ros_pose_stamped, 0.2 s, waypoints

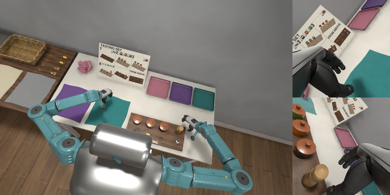R 390 -374 980, 0 0 -100, 84 54 0, 60, tips 15 10 125, 21 84 126, 4 85 126. L 467 217 982, 0 0 -100, -94 33 0, 41, tips 15 -19 124, 21 -74 125, 4 -75 125. Base. Camera -17 -52 2051, 46 0 -89, 18 -98 10
right_pose: {position: {x: 0.3897, y: -0.3737, z: 0.9804}, orientation: {x: 0.479, y: 0.878, z: 0.001, w: 0.002}}
right_gripper: {position: 0.0597}
right_thumb: {thumb_x: 0.0150, thumb_y: 0.0097, thumb_z: 0.1247}
right_index: {index_x: 0.0212, index_y: 0.0843, index_z: 0.1256}
right_middle: {middle_x: 0.0044, middle_y: 0.0845, middle_z: 0.1257}
left_pose: {position: {x: 0.4672, y: 0.2172, z: 0.9823}, orientation: {x: -0.577, y: 0.817, z: 0.000, w: 0.002}}
left_gripper: {position: 0.0406}
left_thumb: {thumb_x: 0.0152, thumb_y: -0.0188, thumb_z: 0.1244}
left_index: {index_x: 0.0213, index_y: -0.0741, index_z: 0.1254}
left_middle: {middle_x: 0.0041, middle_y: -0.0748, middle_z: 0.1248}
base: {forward: 0.0000, left: 0.0000, turn_left: 0.000}

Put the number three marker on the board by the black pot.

right_pose: {position: {x: 0.4114, y: -0.4195, z: 0.9775}, orientation: {x: 0.513, y: 0.858, z: 0.001, w: 0.002}}
right_gripper: {position: 0.0533}
right_thumb: {thumb_x: 0.0150, thumb_y: 0.0157, thumb_z: 0.1247}
right_index: {index_x: 0.0212, index_y: 0.0803, index_z: 0.1256}
right_middle: {middle_x: 0.0044, middle_y: 0.0815, middle_z: 0.1257}
left_pose: {position: {x: 0.4673, y: 0.2168, z: 0.9820}, orientation: {x: -0.577, y: 0.817, z: 0.000, w: 0.002}}
left_gripper: {position: 0.0402}
left_thumb: {thumb_x: 0.0155, thumb_y: -0.0189, thumb_z: 0.1244}
left_index: {index_x: 0.0214, index_y: -0.0749, index_z: 0.1254}
left_middle: {middle_x: 0.0041, middle_y: -0.0753, middle_z: 0.1249}
